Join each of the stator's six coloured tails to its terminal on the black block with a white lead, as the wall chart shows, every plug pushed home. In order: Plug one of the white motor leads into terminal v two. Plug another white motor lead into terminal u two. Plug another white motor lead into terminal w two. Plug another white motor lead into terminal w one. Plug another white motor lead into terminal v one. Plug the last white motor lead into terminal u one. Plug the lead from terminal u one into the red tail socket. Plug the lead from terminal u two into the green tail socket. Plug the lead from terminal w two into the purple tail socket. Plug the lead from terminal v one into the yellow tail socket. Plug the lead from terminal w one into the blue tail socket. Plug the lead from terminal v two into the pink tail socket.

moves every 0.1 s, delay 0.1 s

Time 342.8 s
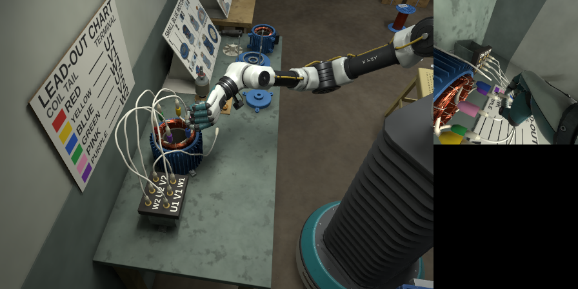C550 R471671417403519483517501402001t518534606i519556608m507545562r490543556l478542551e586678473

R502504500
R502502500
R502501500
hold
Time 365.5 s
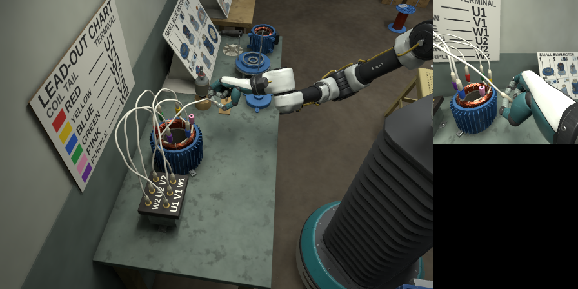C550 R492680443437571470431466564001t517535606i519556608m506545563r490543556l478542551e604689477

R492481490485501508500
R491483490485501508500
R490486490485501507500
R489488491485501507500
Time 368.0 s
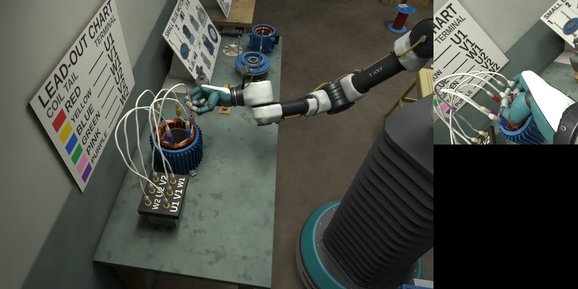C550 R473674431424523440438503579001t517535606i519556608m506545563r490543556l478542551e597690463

R502504499t501505498i501493496
R502502500
hold
hold
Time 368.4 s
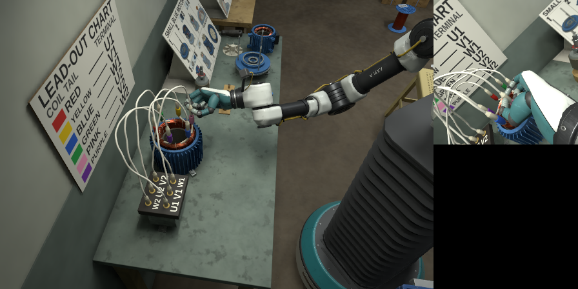C550 R473676431424524440438503579001t518535606i519556608m506545563r490543556l478542551e597691462

hold
hold
R502499499t502506498i502492496
Rt502507497i502491495
R502500499
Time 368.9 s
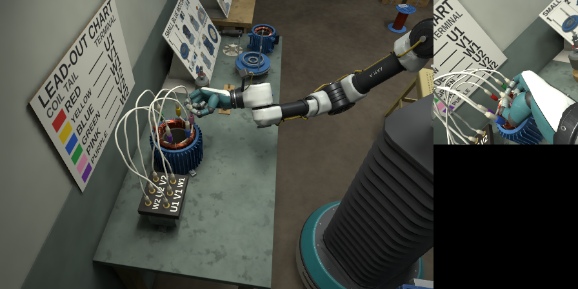C550 R473676431424524440438503579001t518535606i519556608m506545563r490543556l478542551e597691462

R502501499t501508497
R502502499
R502502499t501509497i501490494
R502503499t501510495i502488492
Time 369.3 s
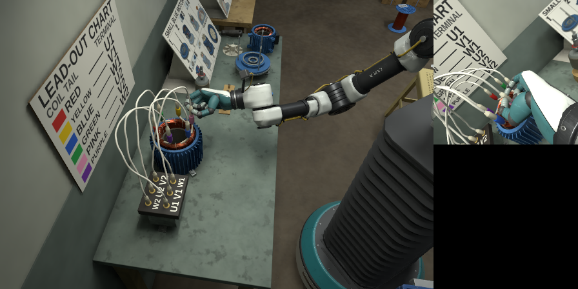C550 R473677431424524440438503579001t518535606i519556608m506545563r490543556l478542551e598691462

R502504499500500500500t502512494i503486491
R502505499t502514493i504485489
Rt502516492i504483488
R502504499t502517491i504482486
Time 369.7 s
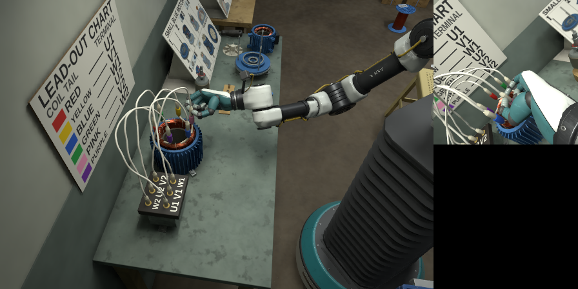C550 R473677431424523439438503579000t518535606i518556608m506545563r490543556l478542551e598691462

hold
hold
hold
R501504500t502519489i504479484
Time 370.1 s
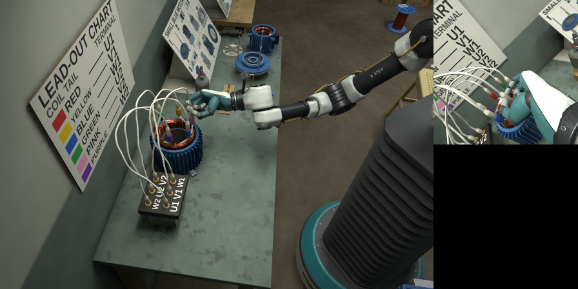C550 R473677430424523439438503579000t518536606i519556608m506545563r490543556l478542551e598691462

R501506500t503520488i505479483
R502507500
R502508500
R502508500
